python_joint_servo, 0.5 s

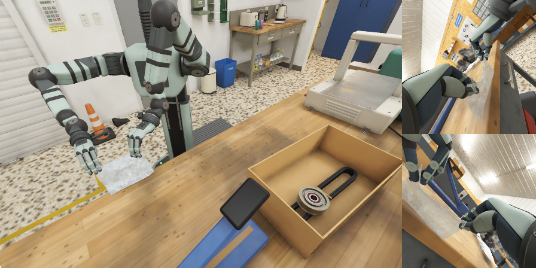R joints 97 44 58 104 -18 15 -89, 594 -48 82, 50 47 -73, 53 50 69, 0, tips 12 30 106, 17 43 106, 4 42 107, -10 39 103. L joints 141 -10 25 129 23 55 15, 511 40 79, 50 -12 -86, -82 23 -52, 0, tips 14 -32 106, 19 -44 106, 3 -41 106, -10 -38 102. Torso joints 696. Camera 933 357 522, -77 -14 -62, -14 99 -5
right.servo_j([1.693, 0.763, 1.005, 1.812, -0.321, 0.261, -1.554])
right.gripper.move(0.000)
right.move_thumb(0.012, 0.030, 0.106)
right.move_index(0.017, 0.043, 0.106)
right.move_middle(0.004, 0.042, 0.107)
right.move_ring(-0.010, 0.039, 0.103)
left.servo_j([2.466, -0.180, 0.437, 2.245, 0.400, 0.959, 0.259])
left.gripper.move(0.000)
left.move_thumb(0.014, -0.032, 0.106)
left.move_index(0.019, -0.044, 0.106)
left.move_middle(0.003, -0.041, 0.106)
left.move_ring(-0.010, -0.038, 0.102)
torso.move(0.696)

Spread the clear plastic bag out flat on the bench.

right.servo_j([1.738, 0.500, 1.039, 1.527, -0.050, 0.189, -1.321])
right.move_thumb(0.014, 0.050, 0.099)
right.move_index(0.016, 0.031, 0.101)
right.move_middle(0.004, 0.034, 0.103)
left.servo_j([2.358, -0.101, 0.147, 2.119, -0.101, 0.981, -0.146])
left.move_thumb(0.014, -0.052, 0.099)
left.move_index(0.017, -0.032, 0.101)
left.move_middle(0.004, -0.035, 0.103)
